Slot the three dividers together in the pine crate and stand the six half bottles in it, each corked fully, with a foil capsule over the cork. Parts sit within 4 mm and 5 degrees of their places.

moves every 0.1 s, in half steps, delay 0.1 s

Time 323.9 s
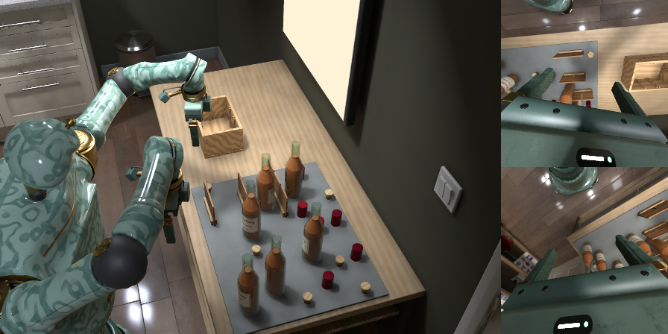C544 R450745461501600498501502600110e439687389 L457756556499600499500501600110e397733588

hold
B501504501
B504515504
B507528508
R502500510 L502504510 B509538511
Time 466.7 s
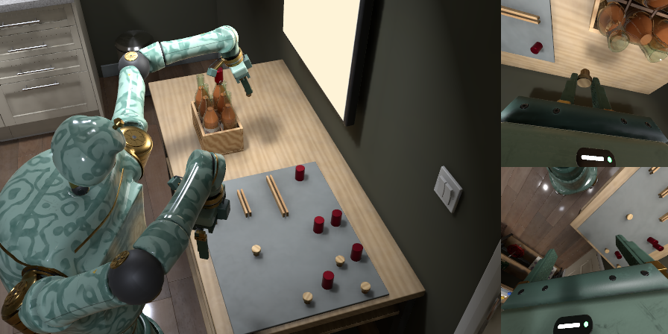C544 R473745449500600498522502597110e447687381 L492763624533594507470503595026e409720591

L424464564e469500495
L428474555e475500496
L437484546
L453502535
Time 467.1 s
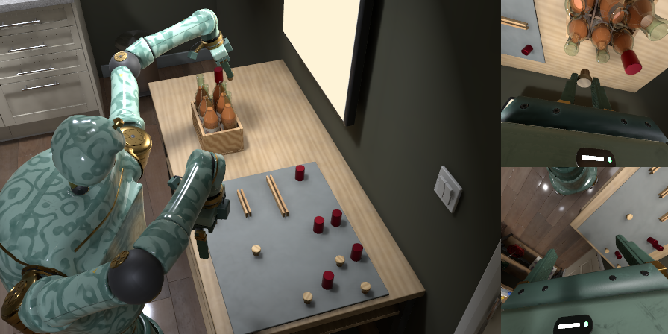C544 R473745449500600498522502597110e447687381 L477757637533594507470503595026e402720590

L472518523
L486524513
L497522505
L500514500
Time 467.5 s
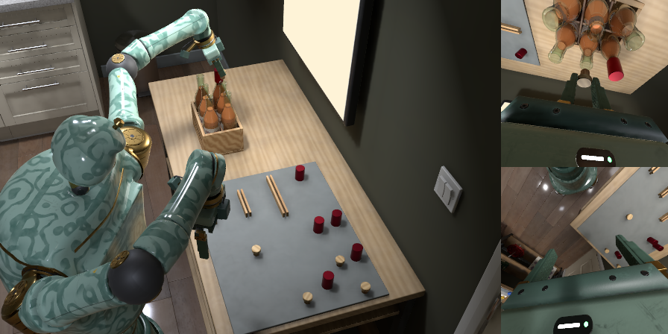C544 R473745449500600498522502597110e447687381 L471760641533594507470503595026e399721589

hold
hold
hold
L498502500
L498508500
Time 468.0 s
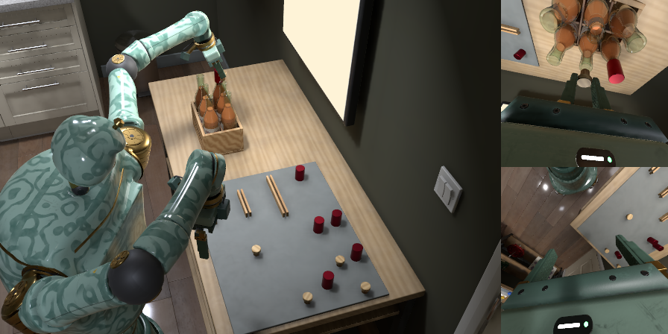C544 R473745449500600498522502597110e447687381 L472761641532594508470503595026e399722589

L498510498
L500510498
L500510498
L500510500
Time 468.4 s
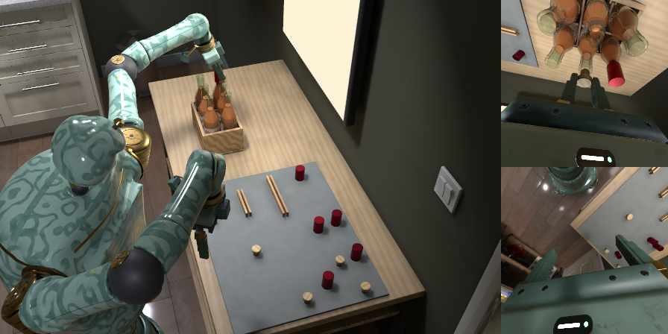C544 R473745449500600498522502597110e447687381 L471764641532594508470503595026e399723589

L500510500
L500510500
L500508498
L500508498
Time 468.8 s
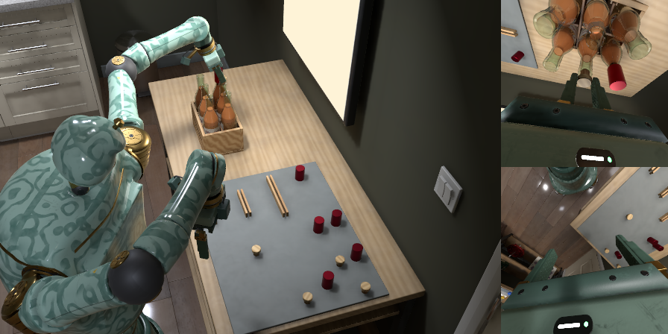C544 R473745449500600498522502597110e447687381 L472766641532594508470503595026e399724590

L500508498
L500510498
L500510500
L500510500
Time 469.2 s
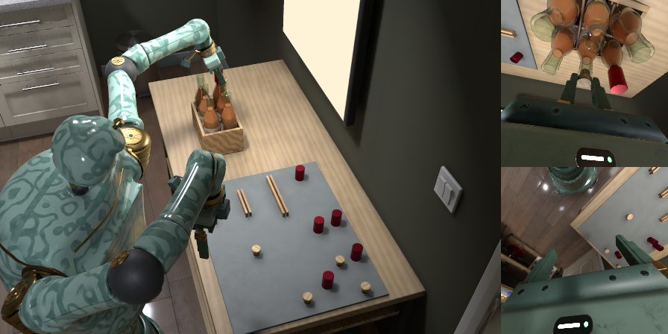C544 R473745449500600498522502597110e447687381 L471768641532594508470503595026e398724590

L500508500
L500512500
L500512500
L500512500
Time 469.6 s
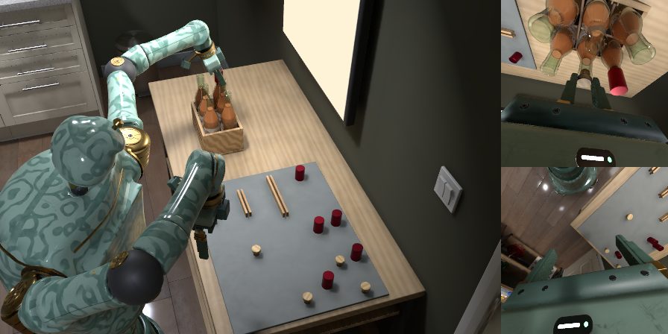C544 R473745449500600498522502597110e447687381 L471769641533594508470502595026e398725590

L500502500
hold
L500502500500500500500
hold
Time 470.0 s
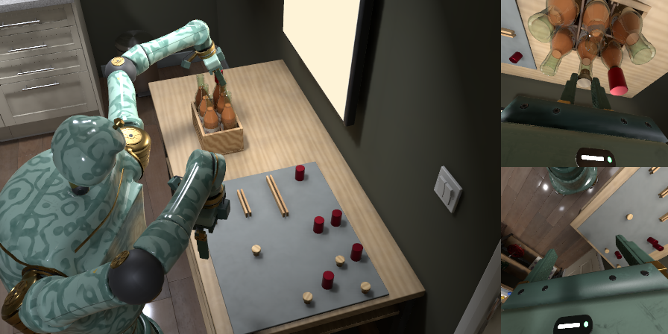C544 R473745449500600498522502597110e447687381 L472769641533594508470503595026e398724590

hold
hold
L500502500500500502520
hold
hold
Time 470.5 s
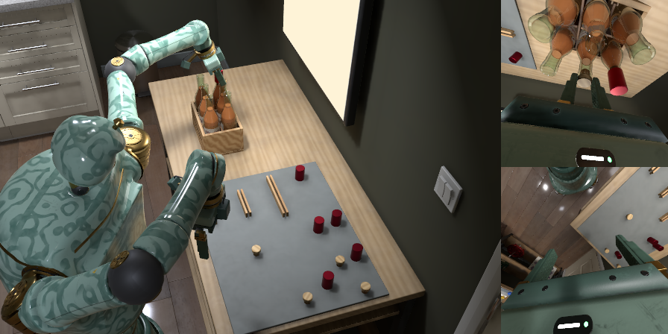C544 R473745449500600498522502597110e447687381 L471769641533594508469502595028e398724590

L500498498
L500490498
L500478498
L506468487
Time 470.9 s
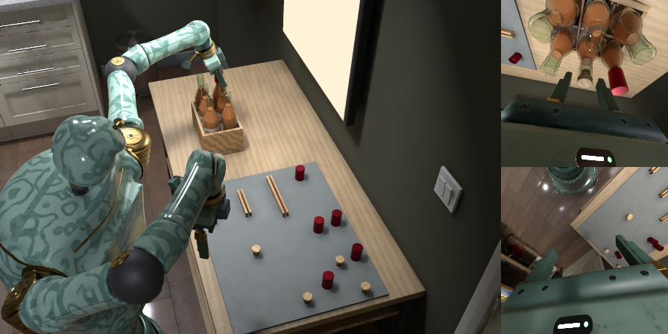C544 R473745449500600498522502597110e447687381 L472769641532594508470502595046e398724589

L518462464
L530466438498500500500
L536480417498500502500
L538496404
